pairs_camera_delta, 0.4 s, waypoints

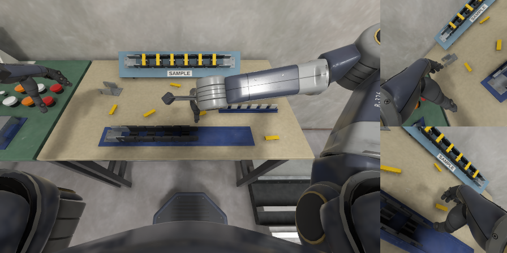R 19 -59 555, -2 53 85, -9 -85 53, 64, tips 15 7 124, 24 86 126, 6 86 125, -10 41 64, -22 40 59. L -437 -101 468, 0 53 85, -18 84 -52, 96, tips 15 12 123, 21 -106 124, 4 -106 125, -13 -107 122, -28 -104 102. Base. Head 0 58. Camera 1376, 0 -53 -85

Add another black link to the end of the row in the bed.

R: position x=+83 y=-114 z=+77 rotation rx=+0.3 ry=-4.2 rz=-8.9 grip=+1 thumb thumb_x=+0 thumb_y=+0 thumb_z=+0 index index_x=+0 index_y=+0 index_z=+0 middle middle_x=+0 middle_y=+0 middle_z=+0 ring ring_x=+0 ring_y=-1 ring_z=+2 little little_x=+1 little_y=-1 little_z=+1 | L: position x=+0 y=+0 z=+0 | base forward=+0 left=+0 turn_left=+0.0 | head pan=-0.2 tilt=-0.2
